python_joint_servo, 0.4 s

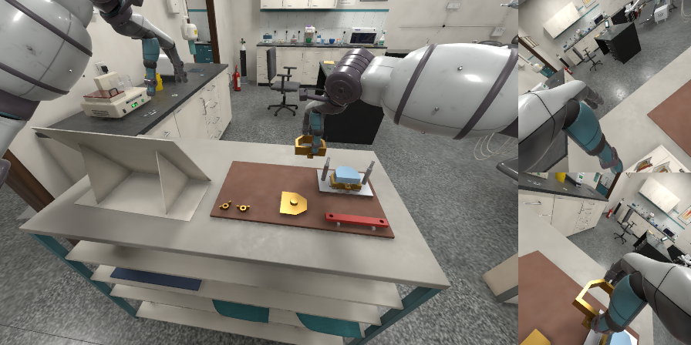R joints 126 30 -93 95 68 -65 53, 828 27 177, 0 0 -100, 95 32 0, 78, tips 21 8 153, 30 108 155, 6 105 154. L joints 96 61 -30 100 66 -98 23, 737 461 347, 0 0 -100, -100 0 0, 119, tips 21 14 152, 30 -130 154, 6 -130 154. Torso joints 422. Camera 224 26 506, 75 22 -63, 29 -96 0
right.servo_j([2.195, 0.515, -1.627, 1.654, 1.182, -1.142, 0.923])
right.gripper.move(0.078)
right.move_thumb(0.021, 0.008, 0.153)
right.move_index(0.030, 0.108, 0.155)
right.move_middle(0.006, 0.105, 0.154)
left.servo_j([1.684, 1.064, -0.521, 1.739, 1.158, -1.715, 0.399])
left.gripper.move(0.119)
left.move_thumb(0.021, 0.014, 0.152)
left.move_index(0.030, -0.130, 0.154)
left.move_middle(0.006, -0.130, 0.154)
torso.move(0.422)

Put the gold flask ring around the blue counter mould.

right.servo_j([2.192, 0.683, -1.618, 1.689, 1.238, -1.107, 0.782])
right.gripper.move(0.063)
right.move_thumb(0.024, 0.047, 0.148)
right.move_index(0.030, 0.082, 0.153)
right.move_middle(0.006, 0.091, 0.152)
left.servo_j([1.672, 1.068, -0.521, 1.741, 1.158, -1.706, 0.399])
torso.move(0.426)
